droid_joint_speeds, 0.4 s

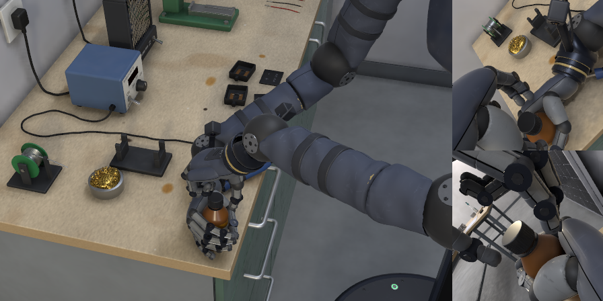R joints 10 14 -5 59 108 -66 -25, 497 -120 56, -17 98 -14, 98 17 0, 0, tips 16 41 119, 23 49 122, 5 45 121, -12 51 119, -28 80 110. L joints 66 2 -95 76 54 -44 23, 497 -173 115, 0 0 -100, -48 88 0, 55, tips 15 -12 124, 24 -82 125, 6 -82 125, -10 -40 65, -22 -39 59. Torso joints 858. Camera 861 527 941, -36 -65 -67, -87 49 -1

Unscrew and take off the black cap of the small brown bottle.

[0.00, 0.00, 0.00, 0.00, 0.00, 0.00, 0.00, 1.00, 0.000, 0.000, 0.000, 0.000, 0.000, 0.000, 0.000, 0.000, 0.000, 0.000, 0.000, 0.000, 0.000, 0.000, 0.000, 0.01, -0.10, 0.15, -0.52, 1.40, -0.12, -2.29, 0.43, 0.000, 0.000, 0.000, 0.000, 0.000, 0.000, 0.000, 0.000, 0.000, 0.000, 0.000, 0.002, 0.000, 0.000, 0.000, 0.000]
